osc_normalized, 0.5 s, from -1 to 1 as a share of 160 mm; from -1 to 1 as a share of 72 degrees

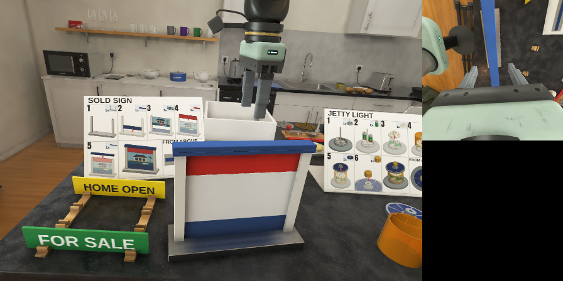R 443 108 360, 0 0 -100, 99 16 0, 70. Camera -31 209 483, 92 -4 -40, -2 -100 6

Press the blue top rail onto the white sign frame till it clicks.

done
